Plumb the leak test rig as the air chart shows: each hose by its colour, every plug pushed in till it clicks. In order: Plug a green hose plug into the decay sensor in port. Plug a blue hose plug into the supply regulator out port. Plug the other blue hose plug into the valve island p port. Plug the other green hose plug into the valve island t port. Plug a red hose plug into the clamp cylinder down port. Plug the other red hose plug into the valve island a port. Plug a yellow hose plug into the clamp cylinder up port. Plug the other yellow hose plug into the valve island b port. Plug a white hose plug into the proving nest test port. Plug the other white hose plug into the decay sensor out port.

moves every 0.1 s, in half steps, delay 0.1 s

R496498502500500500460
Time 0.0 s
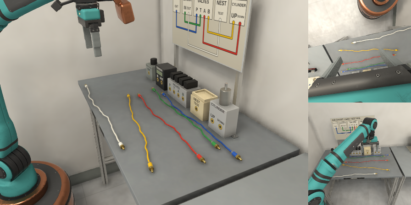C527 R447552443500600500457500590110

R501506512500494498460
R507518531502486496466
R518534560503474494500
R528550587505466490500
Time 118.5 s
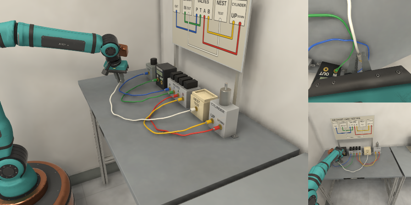C527 R451622552511592539404500528013

R598498506500550500500
R598498508500550500500
R598498508498552500500
R598498510498552498500
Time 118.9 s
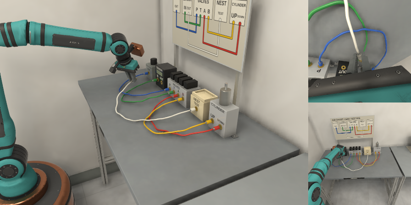C527 R467622553521592534416499554013

R597502512498552498500
R597510516500550498500
R588528521500550500500
R578542526500550500500
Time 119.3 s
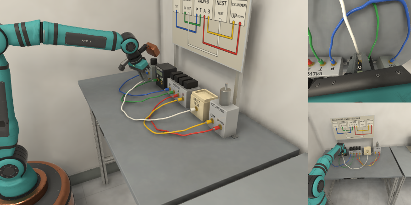C527 R483623555529592526434499576013

R560542528498546500500
R542534524498538498500
R522518518498524498500
R509508509
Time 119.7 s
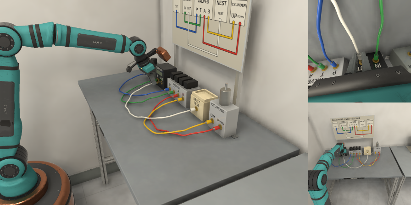C527 R493629559534592518455500589013

R502502502500506500500
hold
R498498500
hold
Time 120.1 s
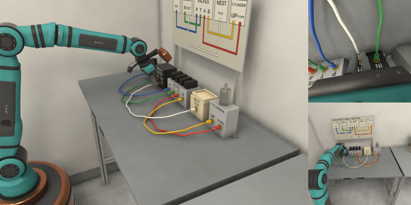C527 R494630560535592516459500591013

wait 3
R500496500
R502496502
R506498503
R508498505500500498500
R512498505
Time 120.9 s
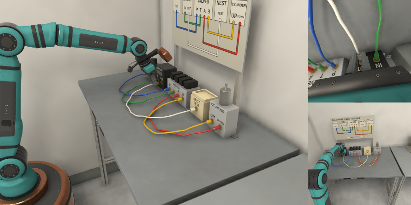C527 R494630560535592516458500591013

R511498507
R513498507502500498500
R513498507
R515498508502500496500
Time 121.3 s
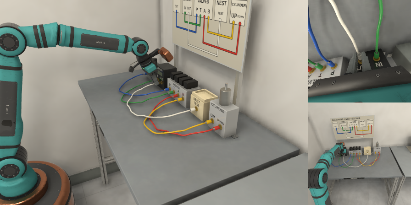C527 R496630561536592516459500591013

R515498508
R517496510
R521496510503498494500
R519496510
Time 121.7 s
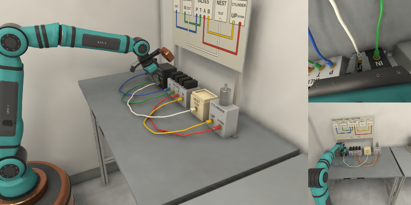C527 R497630561536592516459500591013

R515496508505500490500
R508494505
R502494502503500494500
R496494500500500500500
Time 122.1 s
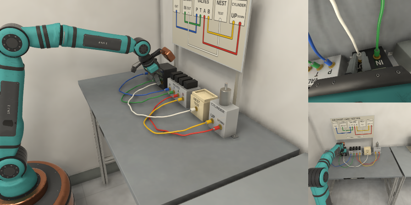C527 R499631562537591517459500591013

R494494499500500502500
hold
hold
hold
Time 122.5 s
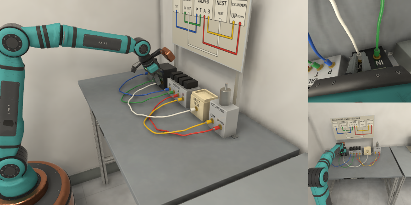C527 R498631562536592517459500591013

R498496500
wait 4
R498498500
hold
hold
hold
R498498500500500500519
hold
hold
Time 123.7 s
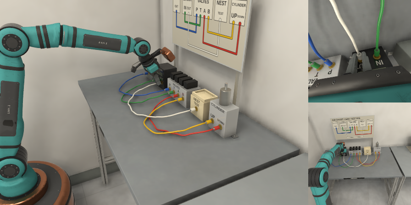C527 R498631562536592517459500591025

hold
R494488497
R486468495
R475442489
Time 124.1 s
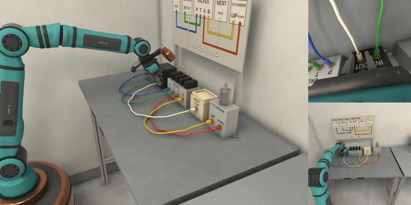C527 R498630562536592517459500591032

R460418482
R446404477500500500518
R435400469
R433406469500500496500
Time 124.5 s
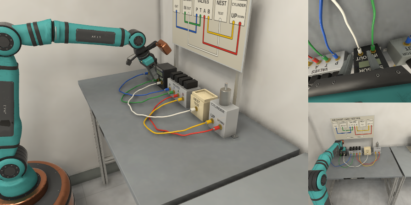C527 R492618559537592517459500591050

R438424472
R454446479502500496500
R471470487
hold
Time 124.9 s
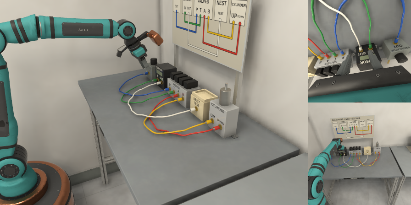C527 R483606555538591518459500591050

R494494497
hold
hold
hold
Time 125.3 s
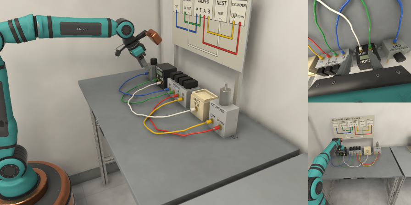C527 R482605555538591518459500591050

hold
hold
hold
hold
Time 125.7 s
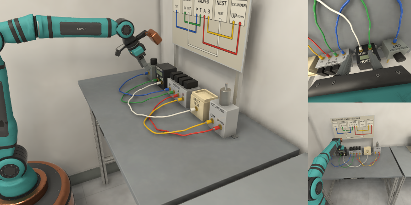C527 R482605555538591518459500591050

done
